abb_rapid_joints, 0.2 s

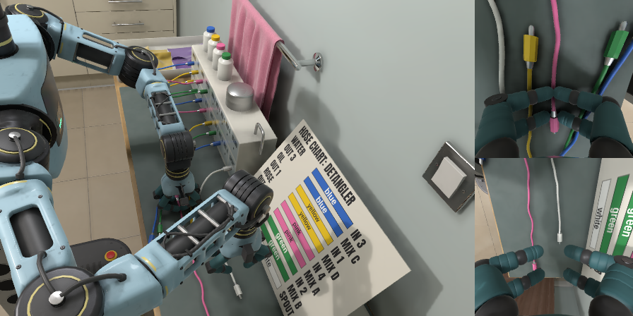R joints 75 82 -76 111 87 -89 29, 416 -384 910, 0 0 -100, 100 0 0, 24, tips 19 -20 109, 19 20 109, -19 20 109, -19 -20 109. L joints 68 -3 -94 83 68 -83 85, 362 -115 785, 0 -3 -100, -100 4 0, 0, tips 19 6 110, 19 -8 110, -19 -12 109, -19 13 108. Torso joints 659. Base. Camera 224 -723 1590, 31 65 -69, 93 -34 10
T_ROB_R: MoveAbsJ [74.8,82.2,-76.4,111.3,87.3,-89.2,29.0], vmax, fine, tool0;
T_ROB_R: g_MoveTo 24.0;
T_ROB_R: Set_thumb [18.6,-20.0,109.0];
T_ROB_R: Set_index [18.6,20.3,109.3];
T_ROB_R: Set_middle [-18.6,20.3,108.9];
T_ROB_R: Set_ring [-18.6,-20.3,109.3];
T_ROB_L: MoveAbsJ [67.7,-3.1,-93.7,82.8,68.1,-83.3,85.4], vmax, fine, tool0;
T_ROB_L: g_MoveTo 0.0;
T_ROB_L: Set_thumb [18.6,6.3,110.1];
T_ROB_L: Set_index [18.6,-7.9,110.1];
T_ROB_L: Set_middle [-18.6,-12.4,108.6];
T_ROB_L: Set_ring [-18.6,12.7,108.3];
Set_torso [659.3];
Set_base [0.0,0.0,0.0];

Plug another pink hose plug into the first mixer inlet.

T_ROB_R: Set_thumb [18.6,-20.4,109.0];
T_ROB_R: Set_index [18.6,20.8,108.8];
T_ROB_R: Set_middle [-18.6,20.6,108.8];
T_ROB_R: Set_ring [-18.6,-20.9,108.6];
T_ROB_L: MoveAbsJ [67.7,-3.1,-93.8,82.8,68.1,-83.3,85.4], vmax, fine, tool0;
T_ROB_L: g_MoveTo 0.1;
T_ROB_L: Set_thumb [18.6,2.1,107.1];
T_ROB_L: Set_index [18.6,-1.3,106.2];
T_ROB_L: Set_middle [-18.6,-7.9,106.4];
T_ROB_L: Set_ring [-18.6,9.0,106.0];
